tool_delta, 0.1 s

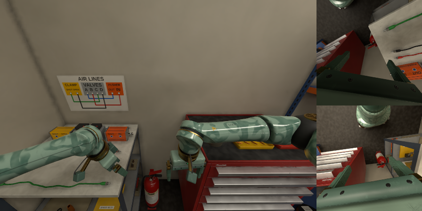R 101 432 256, 0 100 0, -100 0 -10, 110. L -183 436 305, 22 94 27, -77 0 64, 110. Base. Head -5 26. Camera 588, 0 44 90, 100 0 0

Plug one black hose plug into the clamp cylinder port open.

R501500500500500500500 L500499499500500500500 B506505495
